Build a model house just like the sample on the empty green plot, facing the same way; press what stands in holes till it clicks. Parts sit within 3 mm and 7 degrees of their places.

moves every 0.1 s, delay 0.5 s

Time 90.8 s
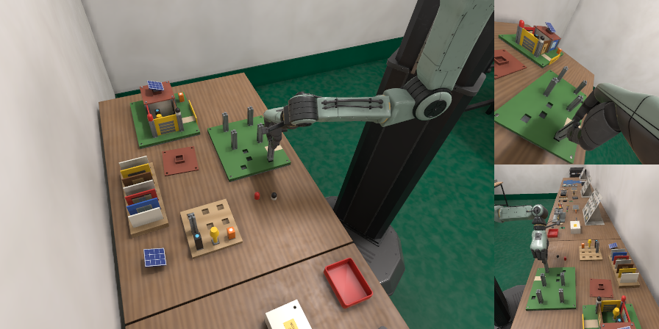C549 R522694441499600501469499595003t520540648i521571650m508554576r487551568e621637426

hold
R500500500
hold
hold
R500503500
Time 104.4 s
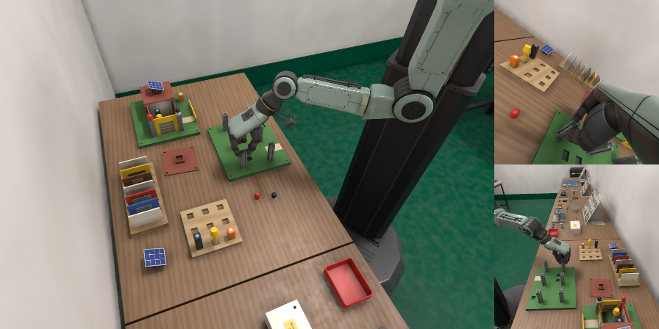C549 R498698433497600500403497475004t520539648i523570650m508554576r487552568e611637424

Rt500499500i500501500
hold
Ri500501500
Rt500499500
Rt500497500i500503500
Rt500493499i499509499m500498503r500499503
Rt499492500i498510499m500499504r500499506
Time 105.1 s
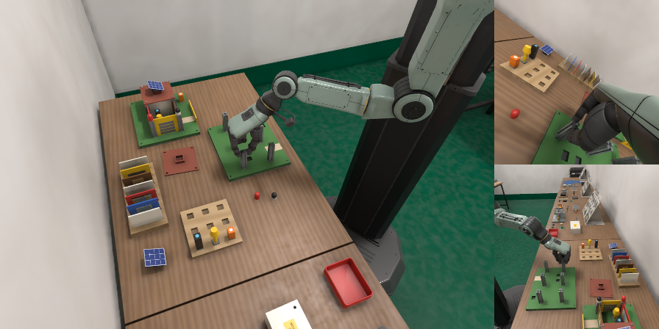C549 R498697433497600500403497475007t520537649i522572651m508555576r487552568e611637424

Rt499495500m500498509r500499506
Rt500499500m500499509r500499506
Rt500501500m500498505r500498505
R500499500m500500503r500498505
R500491500m500501502
R500481498
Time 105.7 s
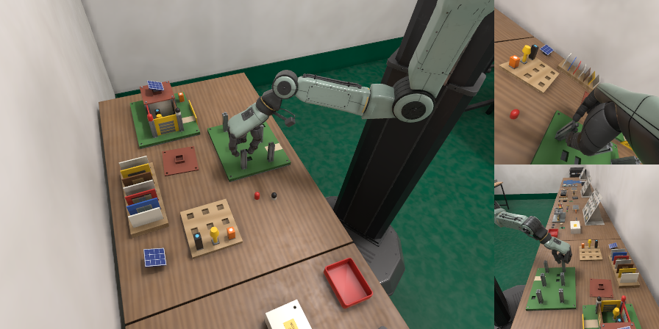C549 R498697433497600500403497475018t520529648i521581650m508553579r487551572e611637424

R498475490m499501502
R495474481500501500500
R493482476500507500500
R493492474499513499500
R493498474499516500500
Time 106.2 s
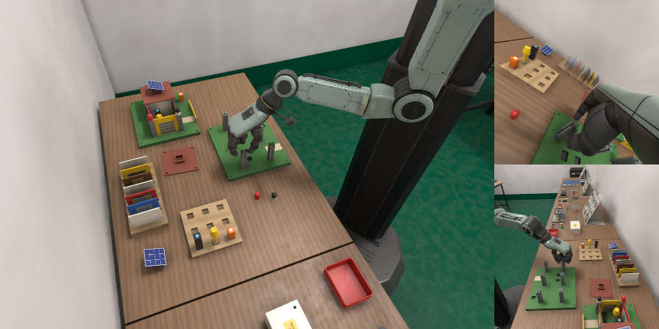C549 R498693432497600500403497475019t520530648i520583650m508552588r487548580e612637424

R492499474499517500500
R493501474499518500500
R493502474500519500500
R493502474500518500500
R493502474499518500500
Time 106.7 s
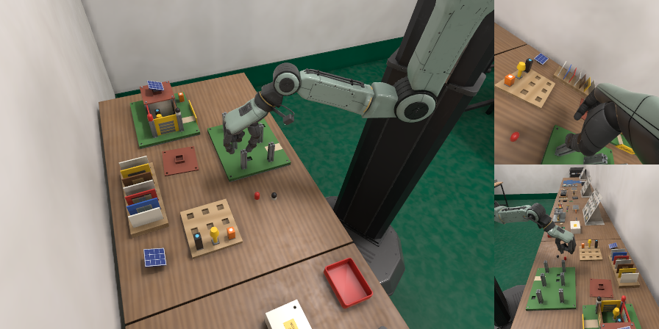C549 R495685421498600500401498489019t520530648i520583650m508552589r487548580e611637424

R494503474499518500500
R493503474499518500500
R493503474499518499500
R493503474500519499500
R492502474500519499500
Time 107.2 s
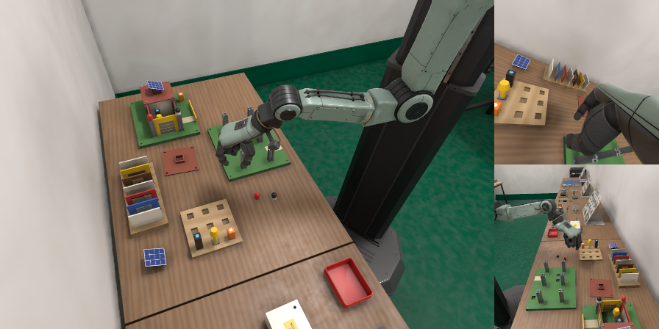C549 R491686406498600500404498527019t520530648i520583650m508552589r487548580e605637423

R492502474500518499500
R493503475500518499500
R494503474499518500500
R493502474499518500500
R493503474500518499500
